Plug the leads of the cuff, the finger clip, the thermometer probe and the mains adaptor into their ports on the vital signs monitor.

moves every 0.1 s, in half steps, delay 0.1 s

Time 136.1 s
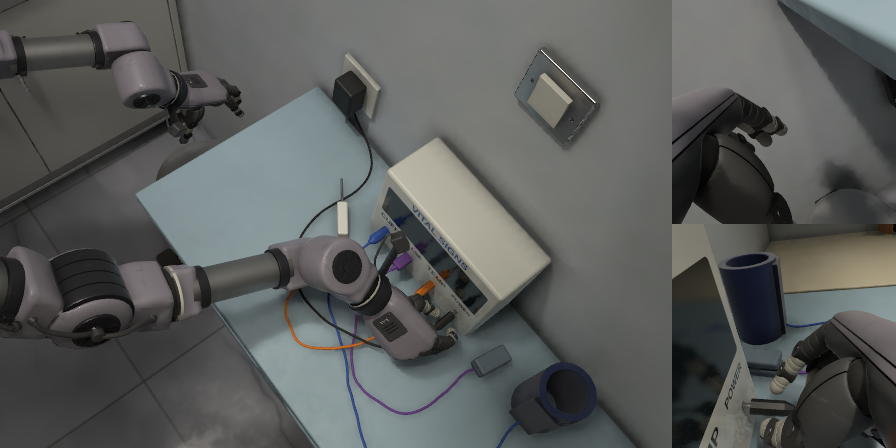C565 R562746321561575526541498409011t515528624i522565625m505543574r489540566l473537559e446693311 L468779426500600500421500439096t515512623i526395624m505394625r484394622l460398603e374696399

hold
Rt500502500i500499500
Rt500505500i500496500
Rt500505500
Rt500505500i500495500
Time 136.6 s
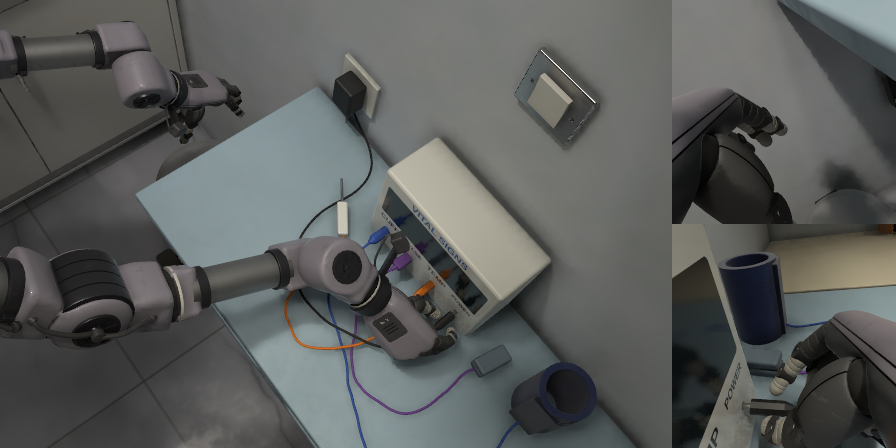C565 R562746321561575526541498409007t515531625i522562626m505543574r489540566l473537559e446693311 L468779426500600500421500439096t515512623i526395624m505394625r484394622l460398603e374696399

Rt500505500i500495500
Rt500505500i500495500
Rt500502499i500499499
Rt501509496i499491496m500500499r500500499l500500499
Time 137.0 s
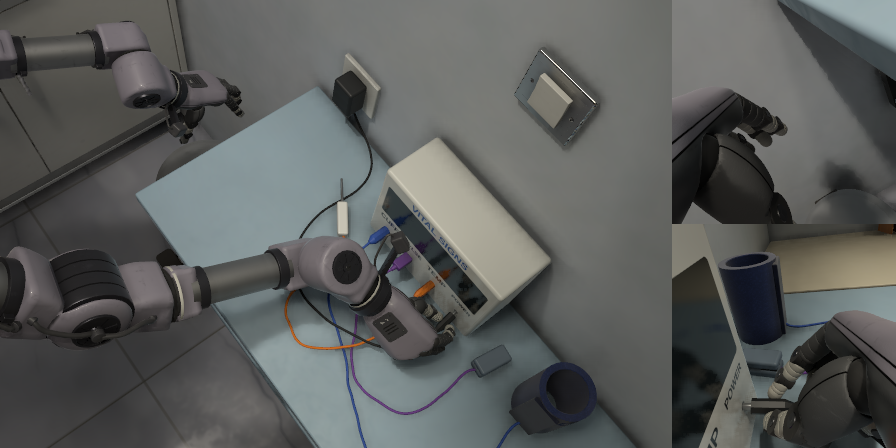C565 R562746321561575526541498409002t515535625i521559626m505543574r489540566l473537559e446693311 L468779426500600500421500439096t515512623i526395624m505394625r484394622l460398603e374696399

Rt502518493i498483492m500500497r500500497l500500498
Rt503523491i498479490l500500497
Rt503521492m500500497r500500497
R499502498m500500497r500500497l500500498
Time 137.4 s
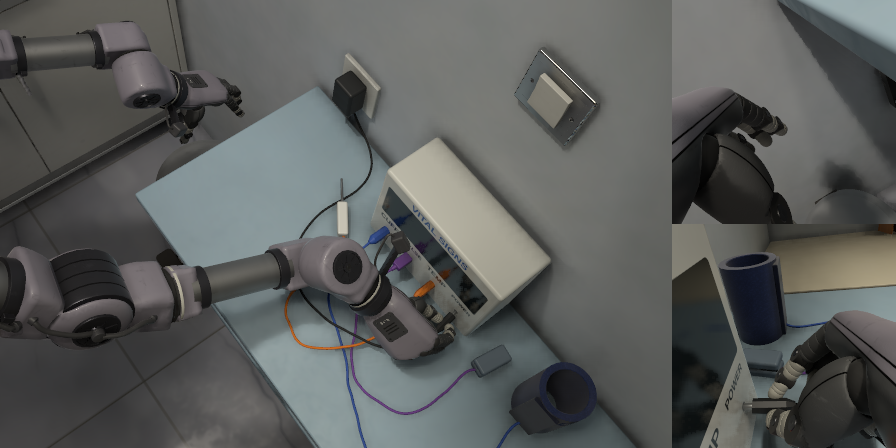C565 R562746321561575526541498409000t514537624i521558625m505543572r489540564l473537557e446693311 L468779426500600500421500439096t515512623i526395624m505394625r484394622l460398603e374696399

Rt505520492m500500497r500500497l500500498
Rm500500497r500500497l500500498
hold
Rm500500497r500501497l500501498
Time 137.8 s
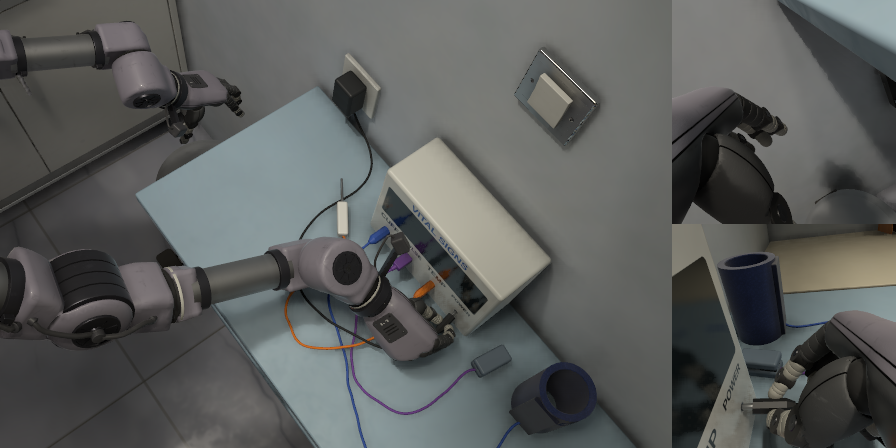C565 R562746321561575526541498409000t513537624i521557625m505543568r489540560l473537554e446693311 L468779426500600500421500439096t515512623i526395624m505394625r484394622l460398603e374696399

hold
Rm500500497l500501498
Rm500501498r500501499
hold
R500500500501502502500m500501499r500501499l500501499
R497498499501502506500
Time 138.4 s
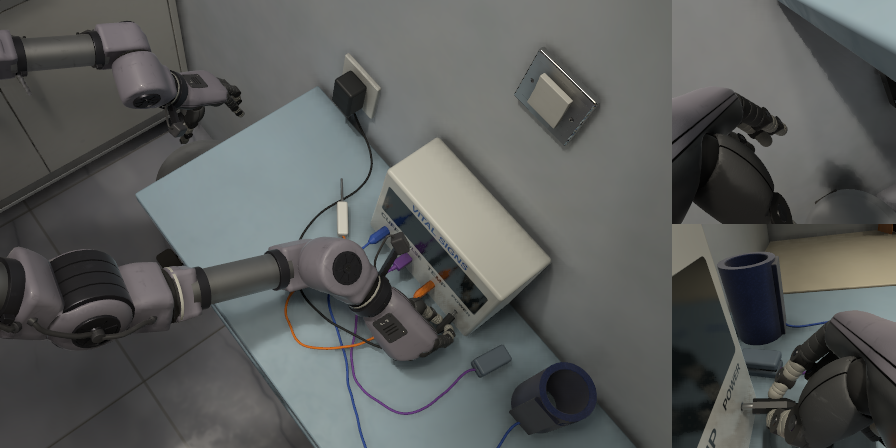C565 R562746321561575526541498409000t513537624i521557625m505544563r488542557l473539552e446693311 L468779426500600500421500439096t515512623i526395624m505394625r484394622l460398603e374696399

R497496499503504512500
R496496498505506516500
R500494500507506519500
R500496500506506522500t506520492r500501500l500501500
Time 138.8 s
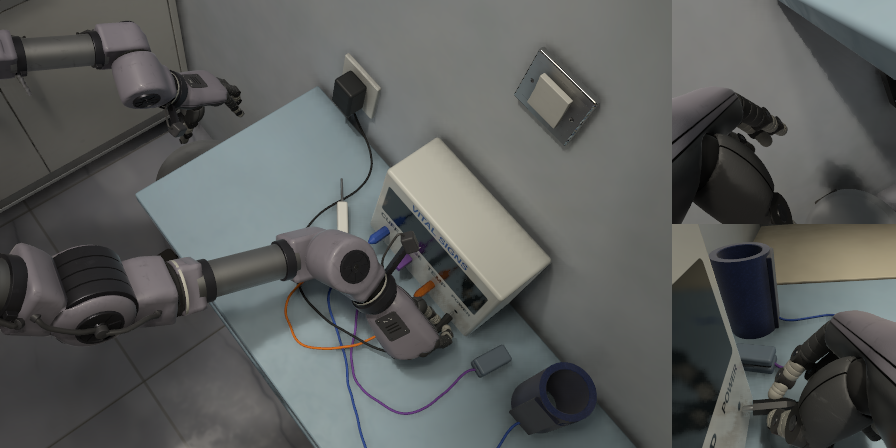C565 R561745321555580526537505407000t513537624i521557625m505545563r488542556l472539551e447692312 L468779426500600500421500439096t515512623i526395624m505394625r484394622l460398603e374696399

R501494502506506522500
R501496502506508522500
R503496501504506518500
R503496501504504514500
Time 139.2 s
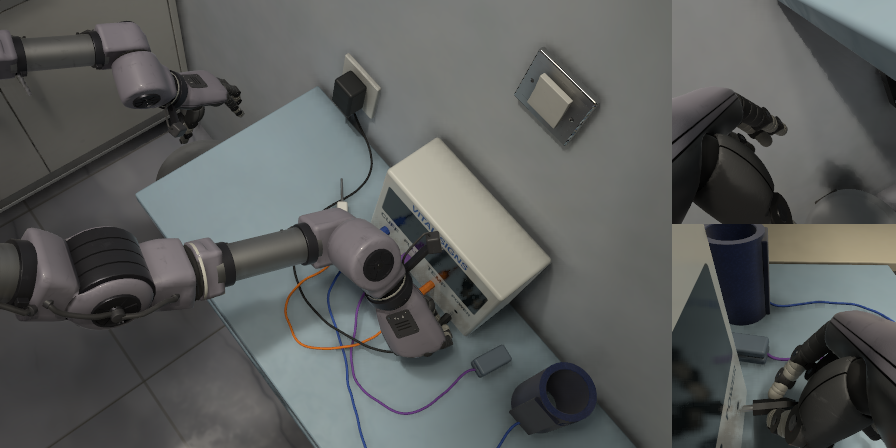C565 R561745321543586528531515406000t513537624i521557625m505545563r488543556l472540551e453685315 L468779426500600500421500439096t515512623i526395624m505394625r484394622l460398603e374696399

R501498502502504511500t507520492
R501498502501502506500
hold
hold
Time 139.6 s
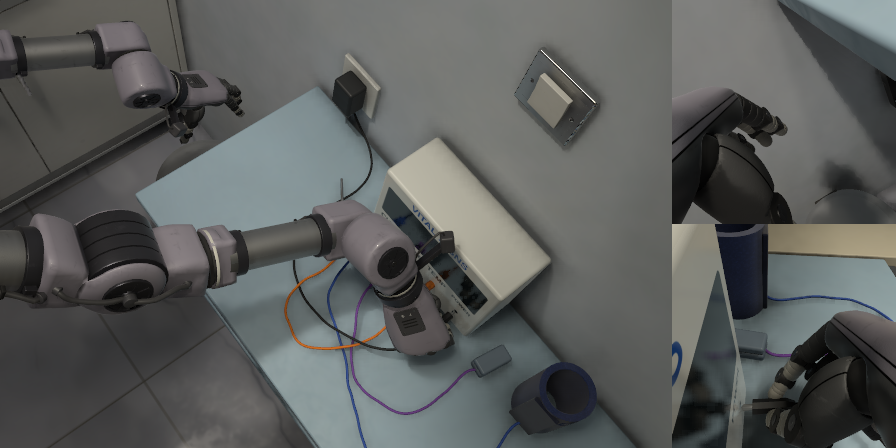C565 R561744321538588529528519406000t514537624i521557625m505545563r488543556l472540551e457680318 L468779426500600500421500439096t515512623i526395624m505394625r484394622l460398603e374696399

R499500498498502501500t507524490i498477489
R499500498498504501500t507526488i498474487
R501500502t507527488
R502502503
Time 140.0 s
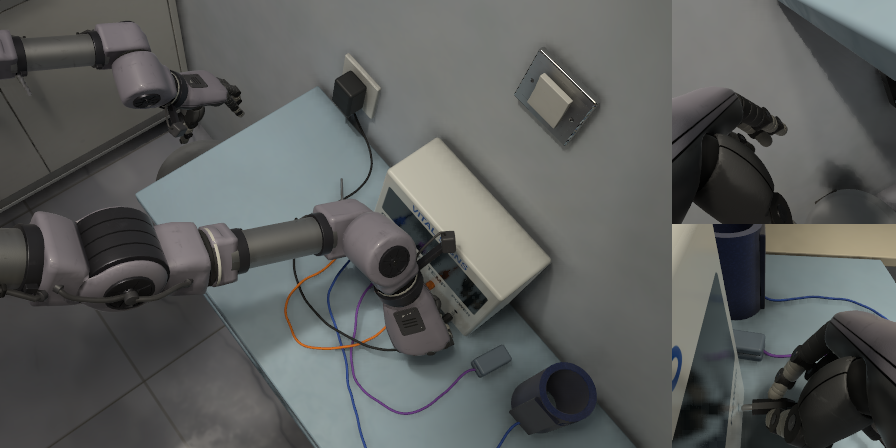C565 R561744321538588528527519405000t514537624i521557625m505545563r488543556l472540551e457679318 L468779426500600500421500439096t515512623i526395624m505394625r484394622l460398603e374696399

R502502503
R502500503
R505498504502502499500
R505498504502504499500
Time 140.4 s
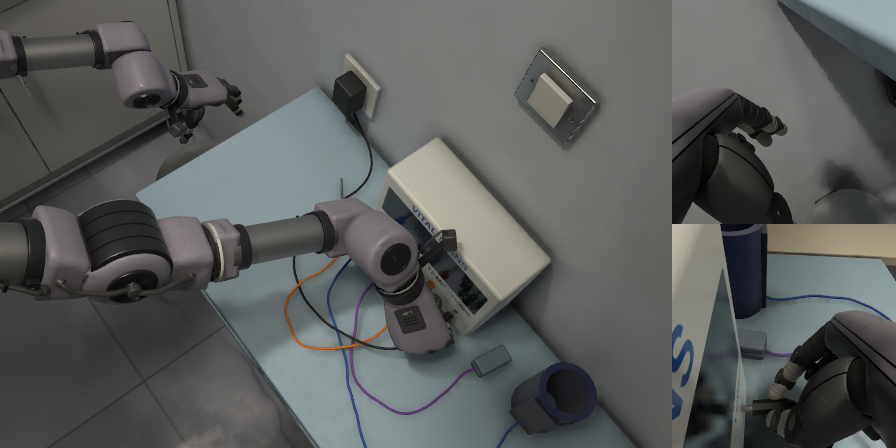C565 R561744322538588528526519405000t513537624i521557625m505545563r488543556l472540551e458677320 L468779426500600500421500439096t515512623i526395624m505394625r484394622l460398603e374696399

R506498506500506500500t509527487i498474486
R505496509
R505494511500504500500
hold
